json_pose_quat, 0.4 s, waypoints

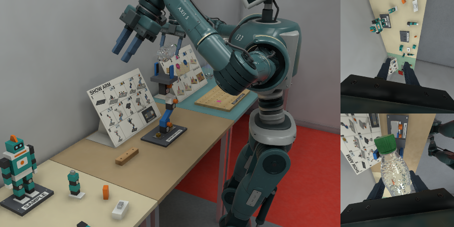R 428 -201 448, 17 30 -94, -98 9 -15, 64. L 435 445 607, 52 25 -82, -74 61 -28, 36. Base. Camera 131 1344 861, 17 -89 -42, -98 -19 0
{"right": {"position": [0.428, -0.201, 0.448], "rotation": [0.167, -0.674, 0.718, 0.049], "gripper": 0.064}, "left": {"position": [0.435, 0.445, 0.607], "rotation": [0.301, -0.443, 0.844, -0.011], "gripper": 0.036}, "base": [0.000, 0.000, 0.000]}

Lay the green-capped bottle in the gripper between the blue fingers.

{"right": {"position": [0.446, -0.252, 0.411], "rotation": [0.109, -0.576, 0.807, 0.069], "gripper": 0.054}}
